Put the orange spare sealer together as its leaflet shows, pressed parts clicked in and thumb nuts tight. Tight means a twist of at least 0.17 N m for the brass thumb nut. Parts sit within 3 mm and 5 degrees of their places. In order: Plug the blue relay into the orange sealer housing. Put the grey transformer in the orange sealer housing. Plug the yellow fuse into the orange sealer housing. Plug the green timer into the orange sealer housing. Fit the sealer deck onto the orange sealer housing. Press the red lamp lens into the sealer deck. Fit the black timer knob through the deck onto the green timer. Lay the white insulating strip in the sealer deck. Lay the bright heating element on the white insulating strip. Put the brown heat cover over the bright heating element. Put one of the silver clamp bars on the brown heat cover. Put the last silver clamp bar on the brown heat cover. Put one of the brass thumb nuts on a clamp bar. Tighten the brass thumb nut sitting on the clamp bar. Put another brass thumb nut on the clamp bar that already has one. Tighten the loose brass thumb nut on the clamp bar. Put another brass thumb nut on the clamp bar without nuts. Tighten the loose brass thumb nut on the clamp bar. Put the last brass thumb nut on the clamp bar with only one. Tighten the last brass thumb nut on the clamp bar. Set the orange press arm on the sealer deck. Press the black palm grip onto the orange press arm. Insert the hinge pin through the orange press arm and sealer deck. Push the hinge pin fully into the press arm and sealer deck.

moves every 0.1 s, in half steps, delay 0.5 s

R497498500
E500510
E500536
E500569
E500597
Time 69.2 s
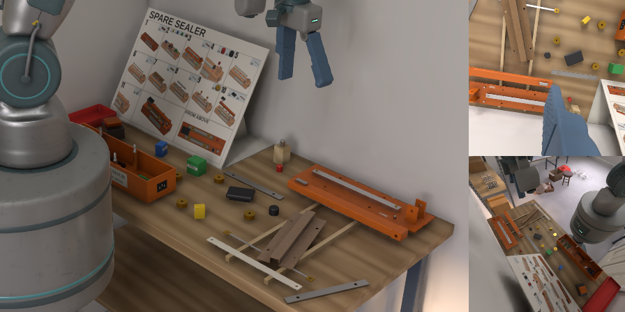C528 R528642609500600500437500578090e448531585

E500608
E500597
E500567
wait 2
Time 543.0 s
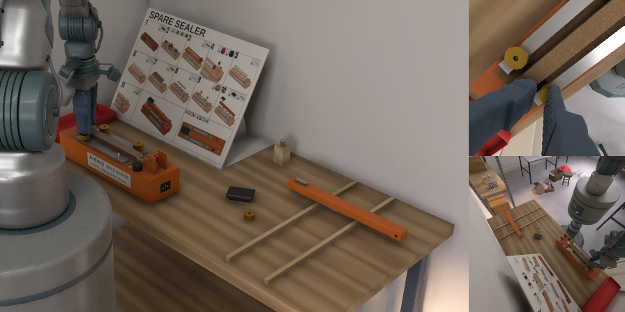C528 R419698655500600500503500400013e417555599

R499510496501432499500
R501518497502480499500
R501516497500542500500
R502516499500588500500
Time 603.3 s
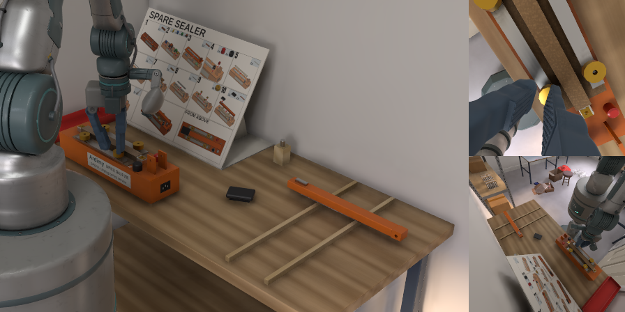C528 R440698633500600500600500499014e430549591

R499496494500392500500
R501498496500388500500
R502498496500388500500
R502498494500388500500
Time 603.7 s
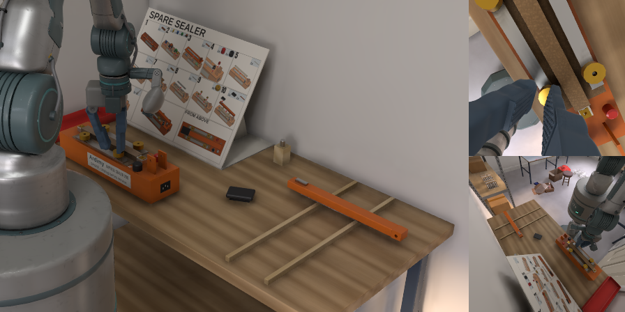C528 R440698634500600500599500511014e430549591

R502498496500386500500
R503498496503386501500
R503498497502388499500
R504498496500388500500
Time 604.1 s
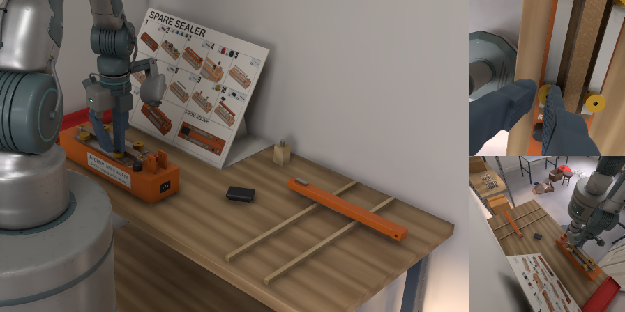C528 R440698633500600500563500578014e430548591

R502498498500388500500
R502498501500388500500
R500496500500388500500
R500498500500388500500
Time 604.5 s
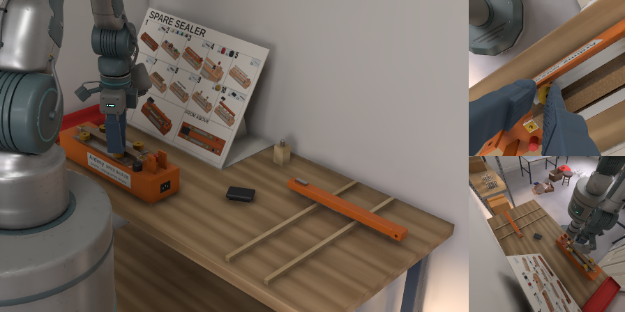C528 R441698633500600500486500599014e431548590

R500498500501388502500
R500498500500388500500
R500498500500388500500
R500498500500386500500
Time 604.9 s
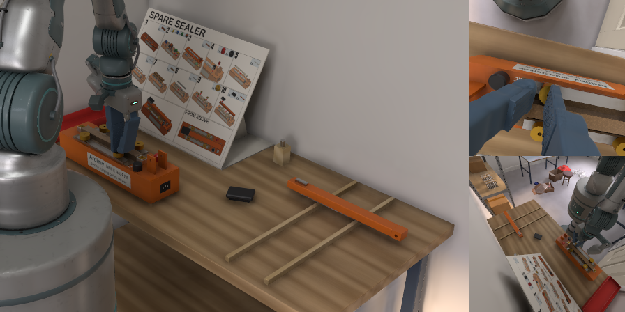C528 R441698633500600500419500559014e431548591

R500498500500386500500
R498496499500388500500
R496498499500388500500
R497498500500388500500
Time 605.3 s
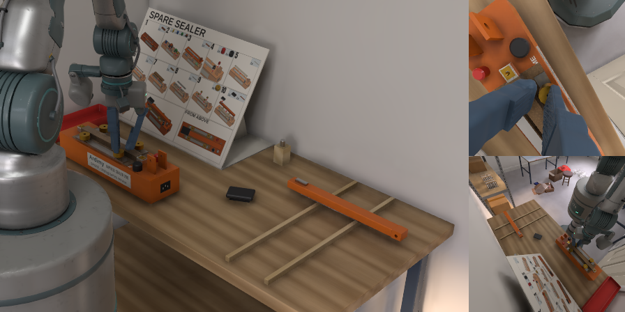C528 R441698634500600500402500482014e431549591

R497498499500388500500
R497498497500388500500
R497498496502388500500
R496498496502388500500
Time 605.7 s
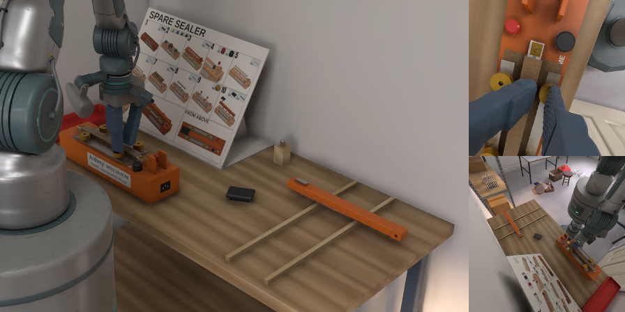C528 R441698634500600500445500416014e431549591

R497498495500388500500
R497500497500394500500
R500508497500432500500
R500516497500480500500
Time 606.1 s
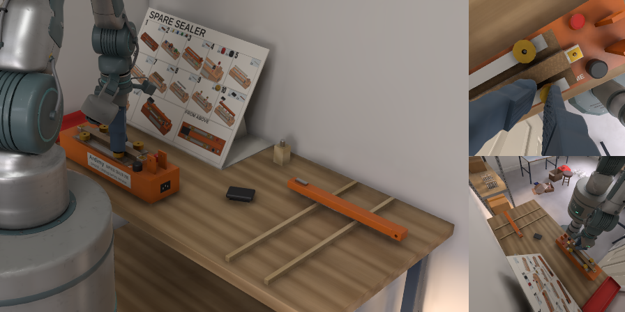C528 R440698634500600500523500403014e430549591

R502518499500540500500
R504518499500588500500
R504518499500612500500
R504518498500616500500
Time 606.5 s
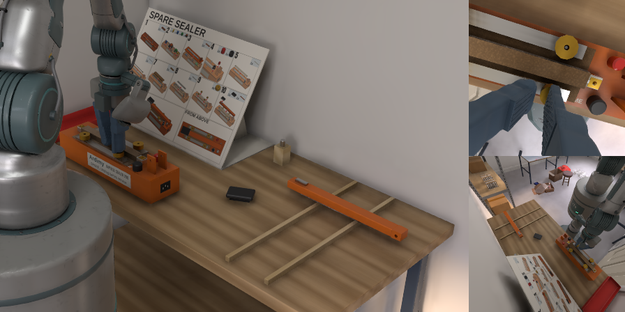C528 R440698634499600500579500439014e430549591

R504518497500616500500
R503516497500614500500
R502516496500614502500
R501516494502616502500
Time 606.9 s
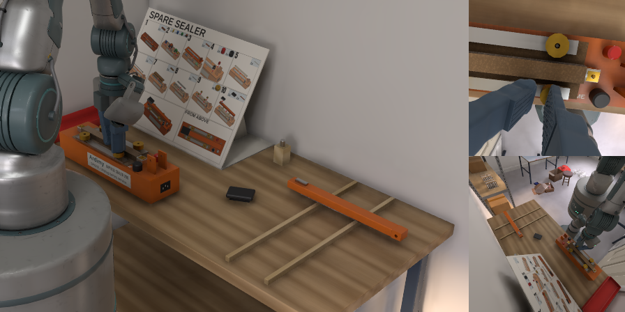C528 R440698634500600500543500410014e430549592

R502516495502616499500
R501516494500616500500
R500516494500616500500
R499516494500616500500
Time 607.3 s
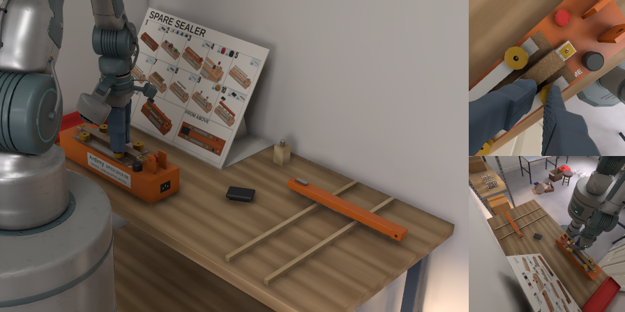C528 R441698634500600500464500407014e431550592

R498516495500614500500
R497516495500614500500
R496516494500616500500
R495516495500616500500
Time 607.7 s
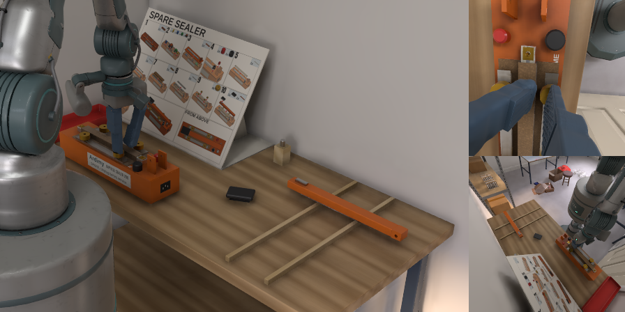C528 R441698634500600500407500462014e431550592

R494516496500616500500
R496516498499614498500
R496516499499614499500
R496516500500614500500
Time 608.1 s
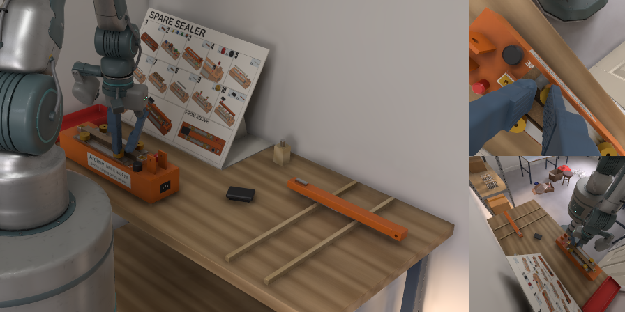C528 R441698633499600500409499540014e432549591

R496518501500616500500
R496518501500616500500
R496518502500616500500
R497518503500614500500
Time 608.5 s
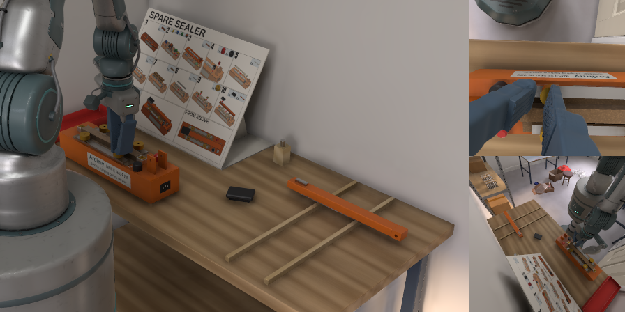C528 R441698632500600500466500594014e431549591

R497516504500614500500
R498518504500616500500
R499518504500616500500
R501518503499608502500
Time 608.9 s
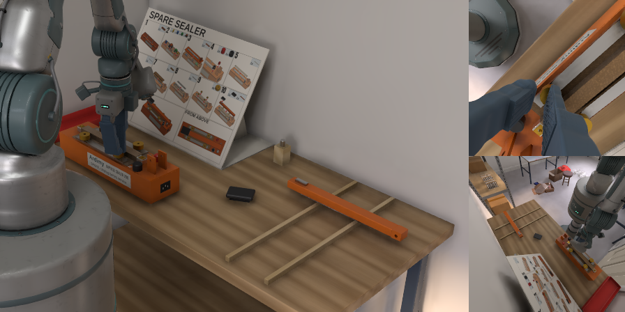C528 R440698632499600500545500589014e431549591

R501516502499570502500
R502518500500530500500
hold
hold
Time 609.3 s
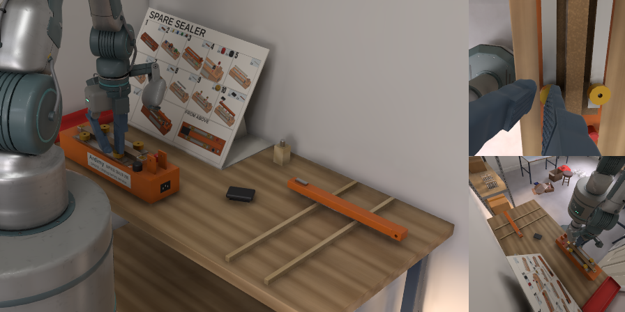C528 R439698633500600500596500529014e430549591

R502506500
R502496498500494502500
R502494498500456500500
R500494494502414500500
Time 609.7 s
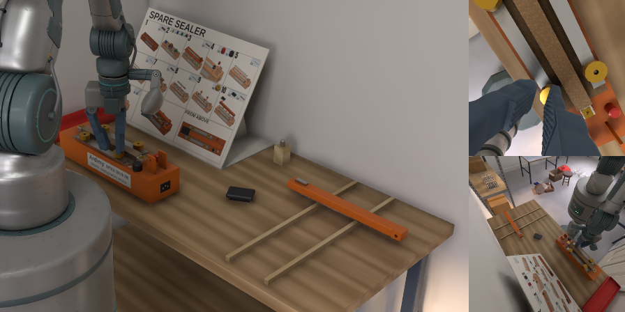C528 R439698633500600500600500499014e430549592

R499494492502392500500
R500496494500388500500
R502498496500388500500
R501498496500388500500
